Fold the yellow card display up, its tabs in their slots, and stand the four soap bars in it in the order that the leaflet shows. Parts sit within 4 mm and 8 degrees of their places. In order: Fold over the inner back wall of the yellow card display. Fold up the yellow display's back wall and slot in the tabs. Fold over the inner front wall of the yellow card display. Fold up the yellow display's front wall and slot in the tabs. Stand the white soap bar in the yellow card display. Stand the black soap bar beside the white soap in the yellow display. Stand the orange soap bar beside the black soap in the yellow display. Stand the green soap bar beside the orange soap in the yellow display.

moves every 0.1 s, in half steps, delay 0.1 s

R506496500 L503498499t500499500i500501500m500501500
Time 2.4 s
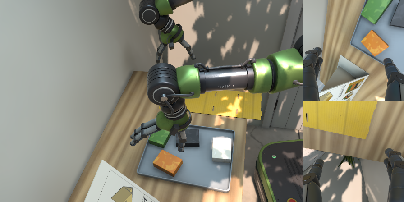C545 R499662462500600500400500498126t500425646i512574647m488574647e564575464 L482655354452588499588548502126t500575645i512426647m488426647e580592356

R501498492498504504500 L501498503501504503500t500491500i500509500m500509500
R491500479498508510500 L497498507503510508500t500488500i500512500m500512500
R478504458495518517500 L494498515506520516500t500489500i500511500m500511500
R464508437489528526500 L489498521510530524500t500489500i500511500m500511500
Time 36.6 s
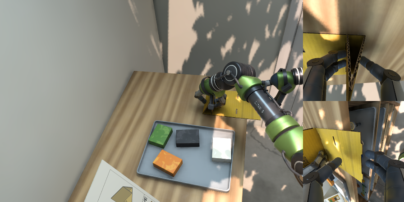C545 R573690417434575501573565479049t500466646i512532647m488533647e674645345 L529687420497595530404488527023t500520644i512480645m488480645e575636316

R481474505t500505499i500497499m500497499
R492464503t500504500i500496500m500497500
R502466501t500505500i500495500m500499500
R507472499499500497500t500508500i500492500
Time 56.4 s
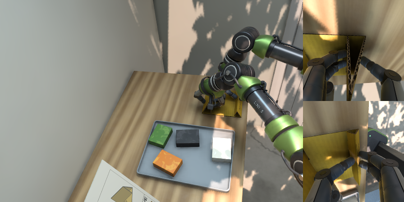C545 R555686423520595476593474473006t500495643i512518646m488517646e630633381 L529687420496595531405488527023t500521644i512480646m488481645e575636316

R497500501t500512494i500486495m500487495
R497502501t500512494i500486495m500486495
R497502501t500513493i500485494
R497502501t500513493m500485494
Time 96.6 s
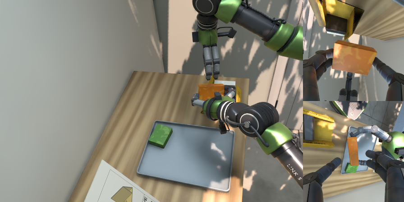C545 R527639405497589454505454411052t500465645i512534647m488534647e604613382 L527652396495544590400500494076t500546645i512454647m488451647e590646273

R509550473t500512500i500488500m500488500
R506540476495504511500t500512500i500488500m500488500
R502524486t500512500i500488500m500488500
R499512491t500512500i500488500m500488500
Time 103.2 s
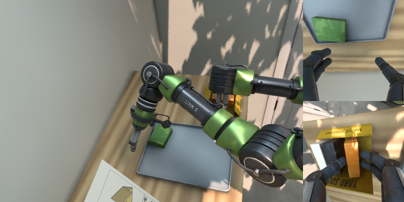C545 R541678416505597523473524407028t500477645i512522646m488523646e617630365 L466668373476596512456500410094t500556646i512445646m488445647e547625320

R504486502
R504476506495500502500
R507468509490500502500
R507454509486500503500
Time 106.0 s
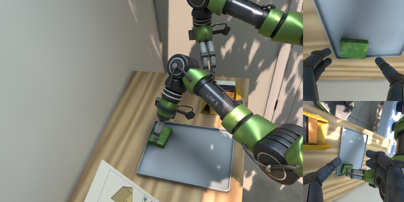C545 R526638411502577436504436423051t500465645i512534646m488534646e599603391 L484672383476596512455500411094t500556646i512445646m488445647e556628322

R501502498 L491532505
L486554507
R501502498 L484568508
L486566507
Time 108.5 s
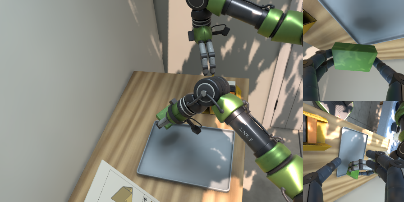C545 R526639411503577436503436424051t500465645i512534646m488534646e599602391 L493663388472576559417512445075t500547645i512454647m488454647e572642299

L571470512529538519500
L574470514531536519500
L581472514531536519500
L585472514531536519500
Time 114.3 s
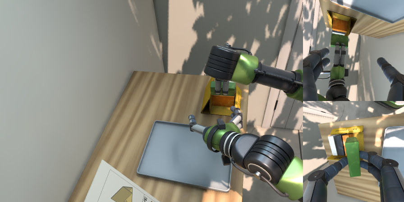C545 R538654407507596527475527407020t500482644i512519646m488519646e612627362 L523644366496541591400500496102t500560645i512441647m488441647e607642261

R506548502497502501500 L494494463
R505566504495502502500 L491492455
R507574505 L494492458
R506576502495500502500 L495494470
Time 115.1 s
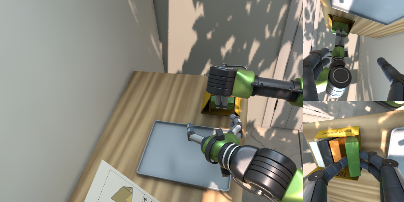C545 R539674408506597523474524407020t500482644i512518646m488519646e615629363 L521643358496541591400500496102t500560645i512441647m488441647e612641262

R503526499
R502518501t500511496i500489496m500489496
Rt500504499i500496499m500496499
Rt500499500i500501500m500501500
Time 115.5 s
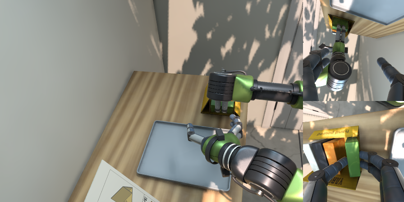C545 R539678408506597523474524407020t500481645i512518646m488518646e616629363 L521643358496541591400500496102t500560645i512441647m488441647e612641262

Rt500498500i500503500m500503500
Rt500498500i500504500m500504500
hold
Ri500501500m500501500
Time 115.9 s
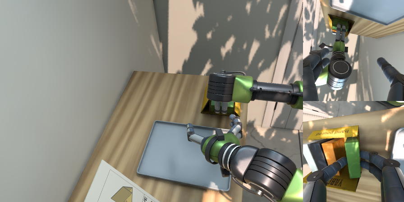C545 R538679408506597523474524406026t500478645i512522646m488522646e616629363 L521643358496541591400500496102t500560645i512441647m488441647e611641262

R505496498
R504492500
R506484502
R504474506495500502500
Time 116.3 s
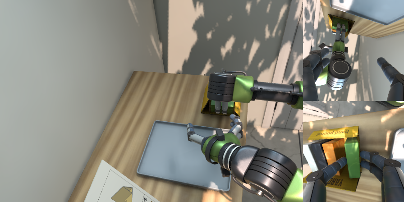C545 R539678408506597523474524406027t500478645i512522646m488522646e616629363 L521643358496541591400500496102t500560645i512441647m488441647e612641262

R505462509490500502500
R506452511485500505500
R505432509486500503500
R505416509488500504500t500495500i500504500m500504500
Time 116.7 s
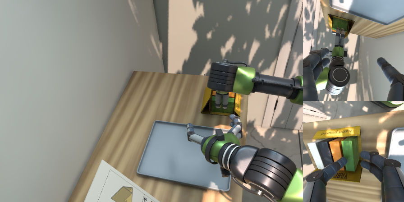C545 R539671410504598517474517405027t500478645i512522646m488522646e616629364 L521643358496541591400500496102t500560645i512441647m488441647e612641262

R508400508488500502500t500487501i500512501m500512501
R515394511486500503500
R526394520483500504500
R537402531481500505500
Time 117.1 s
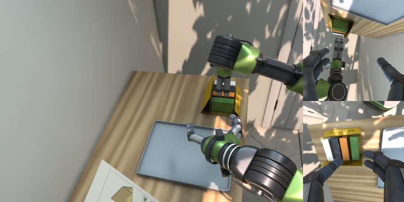C545 R540657411502599511473511404048t500467646i512532647m488532647e615628366 L521643358496541591400500496102t500560645i512441647m488441647e612641262

R541420532483500504500
R538440529486500503500
R525464517
R514482508
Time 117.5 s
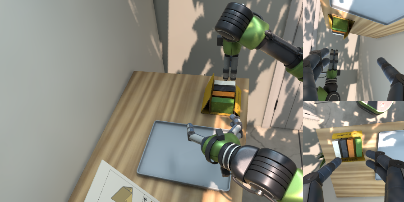C545 R546644415500600502473501404051t500465646i512534647m488534647e614627371 L521643358496541591400500496102t500560645i512441647m488441647e612641262

hold
hold
hold
R503498499
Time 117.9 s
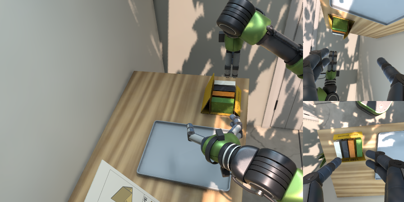C545 R547643416500600500473500404051t500465646i512534647m488534647e614626372 L521643358496541591400500496102t500560645i512441647m488441647e612641262

hold
hold
hold
hold
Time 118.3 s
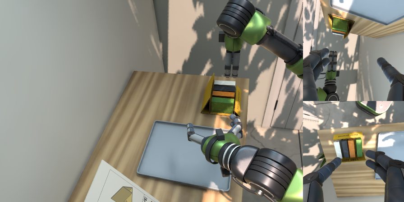C545 R547643416500600500473501404051t500465646i512534647m488534647e614626372 L521643358496541591400500496102t500560645i512441647m488441647e612641262

hold
hold
hold
hold
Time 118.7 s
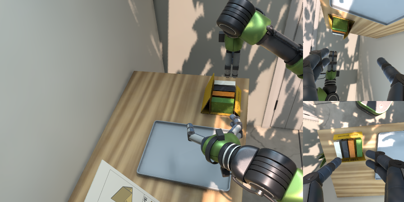C545 R547643416500600501473501404051t500465646i512534647m488534647e614626372 L521643358496541591400500496102t500560645i512441647m488441647e612641262

done
